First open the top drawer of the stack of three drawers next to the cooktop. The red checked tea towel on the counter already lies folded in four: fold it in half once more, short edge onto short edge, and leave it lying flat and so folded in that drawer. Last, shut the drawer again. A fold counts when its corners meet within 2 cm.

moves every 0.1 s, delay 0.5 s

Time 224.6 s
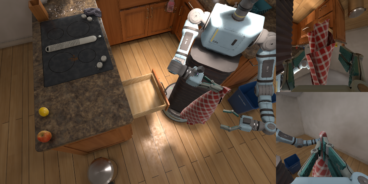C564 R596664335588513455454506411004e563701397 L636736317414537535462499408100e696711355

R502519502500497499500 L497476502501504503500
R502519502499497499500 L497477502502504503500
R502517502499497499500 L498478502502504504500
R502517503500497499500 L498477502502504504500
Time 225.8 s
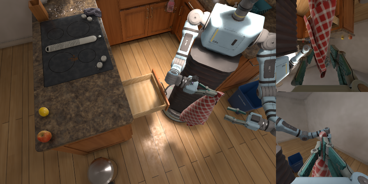C564 R598683337593508464464506407004e567710404 L634713319417527548450500413050e694705349

R502518501500497499500 L498478501502504503500
R502517501500497499500 L498480501502504503500
R502511501 L499487501
hold
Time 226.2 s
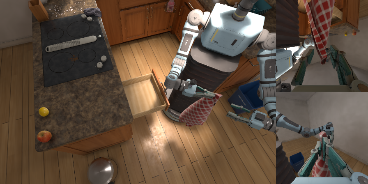C564 R599691338594506468467506406004e569712406 L633703320418523553446500416050e692702346

R500500501
hold
hold
hold
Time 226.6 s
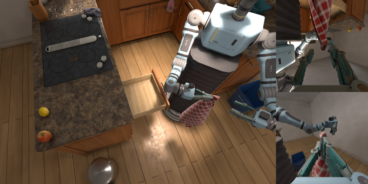C564 R600698338596504472472505404004e570713406 L632693320421518558441500419050e689699343

hold
hold
hold
hold
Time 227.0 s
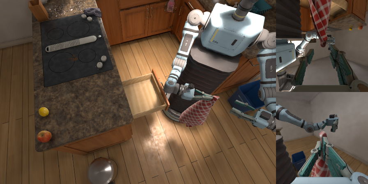C564 R600699339596505473472505404004e570713406 L632692321421517559440500420050e689698343

hold
hold
hold
hold
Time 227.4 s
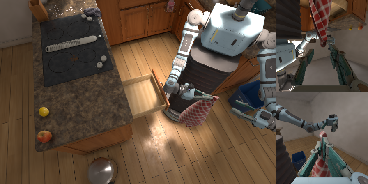C564 R600699339596505473472505404004e570713406 L632692320421517559440500420050e689698343

hold
hold
hold
hold
hold
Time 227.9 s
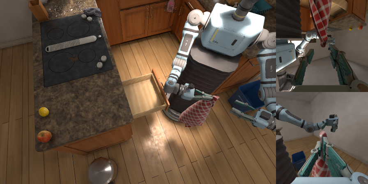C564 R600699339596505473472505404004e570713406 L632692320421517559440500420050e689698343

hold
hold
hold
hold
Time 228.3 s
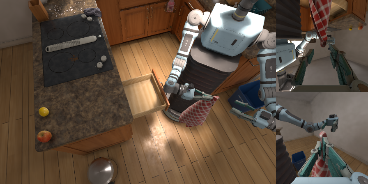C564 R600699339596505473472505404004e570713406 L632692320421517559440500420050e689698343

hold
hold
hold
hold
L500500501505498497480
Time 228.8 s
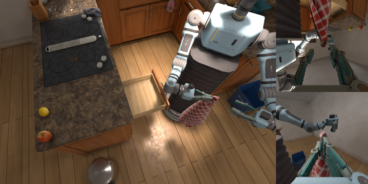C564 R600699339596505473472505404004e570713406 L632692320421517559440500420050e689698343

L499500502511497493500
L499500503514496491500
L498499503515496491500
L499499502516496491500
L499499502516496490500
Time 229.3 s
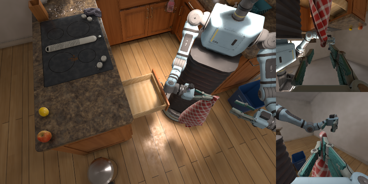C564 R600699339596505473472505404004e570713406 L632692320421517559440500420050e689698343

L499499502515496490500
L499499502515496491500
L499499503516496491500
L499500503516496491500
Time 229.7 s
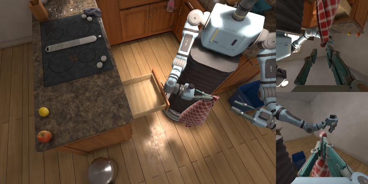C564 R600699339596505473472505404004e570713406 L631692321420516557446521418030e690700344

L499500503515496491500
L499499502515496490500
L499499502516496490500
L499499502515496491500
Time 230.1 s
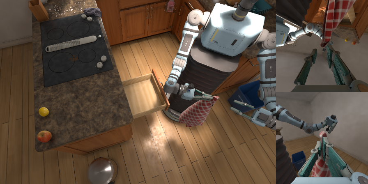C564 R600699339596505473472505404004e570713406 L631692322418515556456547423030e691701345

L499499502515496491500
L499499503516496491500
L499500503516496491500
L499500502515496491500
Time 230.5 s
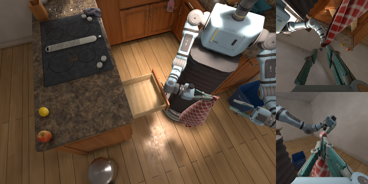C564 R600699339596505473472505404004e570713406 L630691323417514554469569434030e693703347

L499499502515496490500
L499499502515496490500
L499500503515496491500
L499500503516496491500
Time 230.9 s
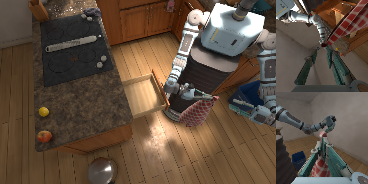C564 R600699339596505473472505404004e570713406 L630691324416513552483586451030e694704348

L499499502516496491500
L499499502516496491500
L499499503516496491500
L499499503516497491500
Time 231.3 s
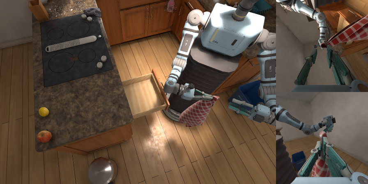C564 R600699339596505473472505404004e570713406 L629691325414514550499596471030e696705349

L499499503516497492500
L498499503516497492500
L498499503516496492500
L499499503515496492500
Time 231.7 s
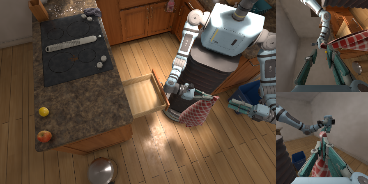C564 R600699339596505473472505404004e570713406 L629691326413515548514599495030e697706350

L500499503516497491500
L499500503516497491500
L498500503516496492500
L498499503516496492500
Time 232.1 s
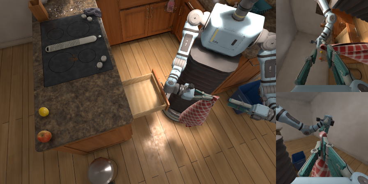C564 R600699339596505473472505404004e570713406 L628690327413515547526595519030e698706351

L499498503516497492500
L499498503516497491500
L499499503516496491500
L500500503516496492500
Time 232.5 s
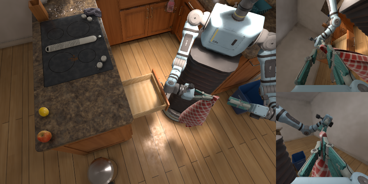C564 R600699339596505473472505404004e570713406 L628690328412515545536583542030e699707352

L500500503516497492500
L499499503516497492500
L498499503516496491500
L498499503516496491500
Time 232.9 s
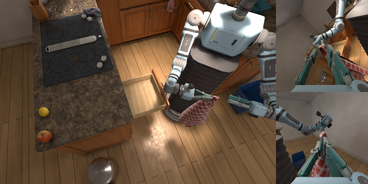C564 R600699339596505473472505404004e570713406 L627689329412516544543565562030e700708353

L499499503514497492500
L500499503512498494500
L500499502508498497500
L500499500503499499500
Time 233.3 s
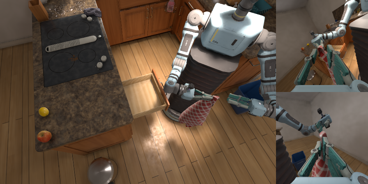C564 R600699339596505473472505404004e570713406 L627689330411516543546543578030e701708354

hold
L500500500
L500500501501500500500
L499500502505499497500
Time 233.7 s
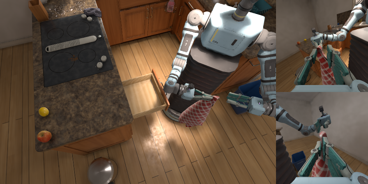C564 R600699339596505473472505404004e570713406 L626689331411518543546520587030e701708354

L497500502510498495500
L496500503514497493500
L495500503517497492500
L495500503517497492500
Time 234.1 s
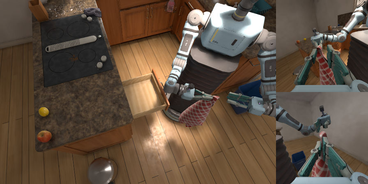C564 R600699339596505473472505404004e570713406 L626689331411518542545517588030e702708354

L496501503517497492500
L496501503517496492500
L496500503517496492500
L496500503517497492500
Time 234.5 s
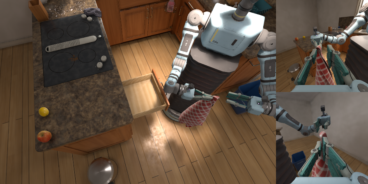C564 R600699339596505473472505404004e570713406 L625689332411518542543502590030e701709354

L496500503517497493500
L496500503515497493500
L497499502512498494500
L498499501507499497500
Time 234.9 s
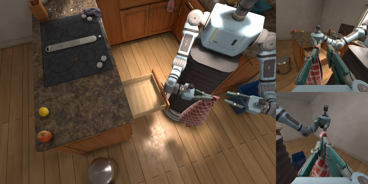C564 R600699339596505473472505404004e570713406 L623690333411518542537474589030e699710355

hold
hold
hold
L498503501
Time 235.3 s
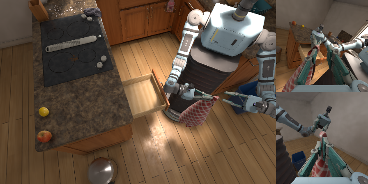C564 R600699339596505473472505404004e570713406 L621690334411517542529449581030e698711355

L495505501
L494505501
L494504501
L493503502
L492502504
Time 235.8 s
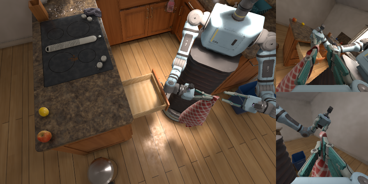C564 R600699339596505473472505404004e570713406 L621690334411517543527444578030e697711355

L492502504
L493501504
L493501504
L493501504
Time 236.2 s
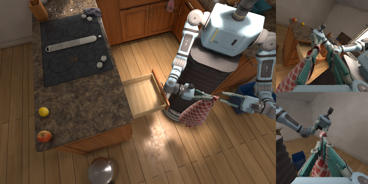C564 R600699339596505473472505404004e570713406 L618692334411517543527444578030e695712356

L493501503
L494500503
L496500502
hold
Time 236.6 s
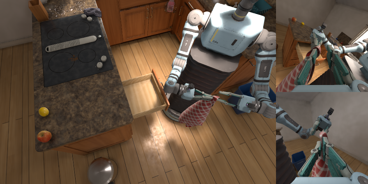C564 R600699339596505473472505404004e570713406 L615693336411517543527444578030e691714357

hold
hold
hold
hold
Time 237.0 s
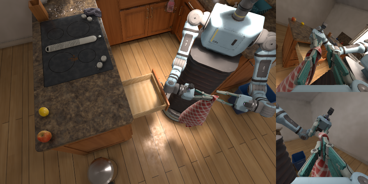C564 R600699339596505473472505404004e570713406 L612693337411517543527444578030e688715358

L499500501500500500482
L499500500
L498501498
L498501497
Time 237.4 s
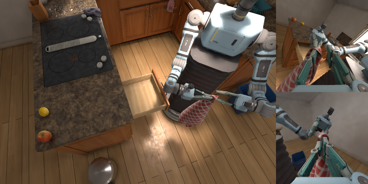C564 R600699339596505473472505404004e570713406 L612693337411517543527444578030e688715358

L498500497
hold
hold
hold
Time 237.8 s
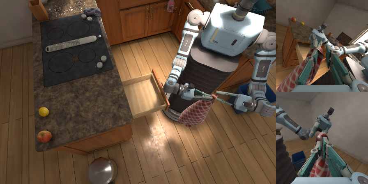C564 R600699339596505473472505404004e570713406 L612693337411517543527444578016e688715358

hold
hold
L500500500
hold
